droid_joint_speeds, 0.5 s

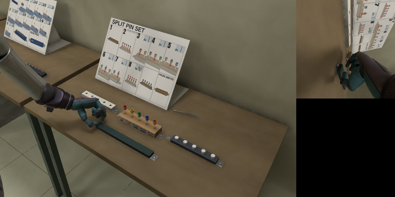R joints -62 85 -17 74 113 -47 -93, 514 261 23, 20 -74 -64, 97 26 0, 7, tips 18 31 107, 18 64 108, 7 43 74, -10 40 66, -22 39 59. Torso joints 837. Base. Camera 181 -442 725, 50 62 -61, 78 -63 0

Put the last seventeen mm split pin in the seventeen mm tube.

[0.01, 0.02, 0.00, -0.02, 0.00, 0.00, 0.00, 0.93, 0.000, 0.000, 0.000, 0.000, 0.000, 0.000, 0.000, 0.000, 0.000, 0.000, 0.000, 0.000, 0.000, 0.000, 0.000, 0.000, 0.000, 0.000, 0.000]
